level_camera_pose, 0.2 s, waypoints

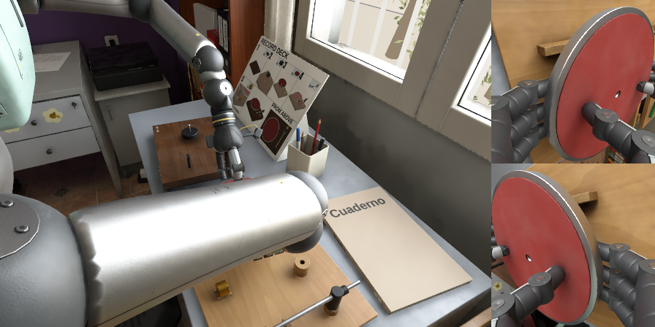R 23 510 410, -20 78 60, 24 63 -74, 24, tips 0 -17 143, 23 24 146, 0 24 147, -23 24 146. L -25 510 555, 19 78 -60, 24 -63 -74, 23, tips 0 17 144, 23 -23 146, 0 -24 146, -23 -23 146. Base. Camera 592, 0 63 78, 100 0 0
R506628353480578560524563426024t500500500i500500500m500500500r500500500 L494628389519578440524437426023t500500500i500500500m500500500r500500500 B500500500

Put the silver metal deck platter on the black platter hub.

R505624354481579559524562425009t500509497i500491498m500493498r500491498 L493624390519579441524438425009t500490497i500509498m500507498r500510497
